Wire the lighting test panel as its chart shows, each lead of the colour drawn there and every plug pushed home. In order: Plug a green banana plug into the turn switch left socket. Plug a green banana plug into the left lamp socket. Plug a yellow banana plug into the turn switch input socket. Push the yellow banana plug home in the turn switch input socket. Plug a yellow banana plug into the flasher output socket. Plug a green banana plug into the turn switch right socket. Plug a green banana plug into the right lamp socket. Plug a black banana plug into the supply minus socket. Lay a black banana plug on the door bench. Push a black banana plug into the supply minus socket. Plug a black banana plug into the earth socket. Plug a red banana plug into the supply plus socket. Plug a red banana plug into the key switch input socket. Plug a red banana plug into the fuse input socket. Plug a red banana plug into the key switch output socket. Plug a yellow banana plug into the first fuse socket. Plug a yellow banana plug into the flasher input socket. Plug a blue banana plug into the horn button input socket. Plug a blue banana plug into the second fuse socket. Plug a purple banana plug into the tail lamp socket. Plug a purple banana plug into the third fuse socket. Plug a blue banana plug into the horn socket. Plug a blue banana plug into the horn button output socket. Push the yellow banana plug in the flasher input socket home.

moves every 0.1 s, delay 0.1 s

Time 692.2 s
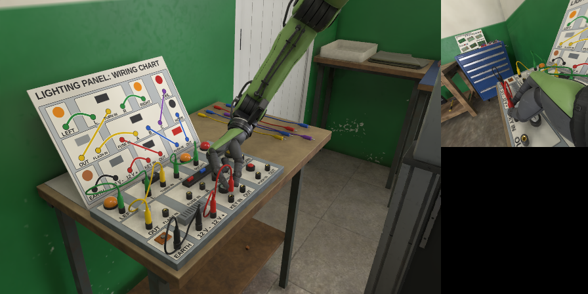C528 R506611412520567429404497471001t515536624i516558626m507545563r490543555e555522458

R500500500
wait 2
R501500500
R501501500500501500500
R501502500
R500503500499502500500
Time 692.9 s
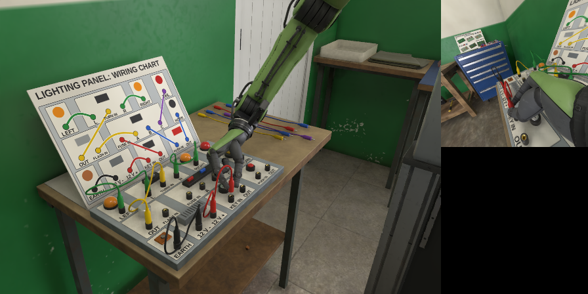C528 R506612412520567428404498471001t515536624i516558626m507545563r490543555e556522458

R500503500
R501503500500501500500
R501503499500501500500
hold
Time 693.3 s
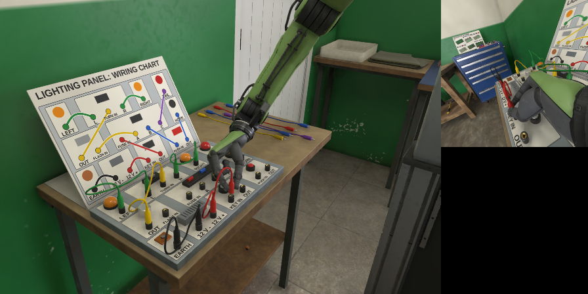C528 R506613413518567428404497473000t516536624i516558626m507545563r490543555e556523457

Rt502514495
Rt502517493i503483493
Rt502520492i504480492
Rt502522491i504477490
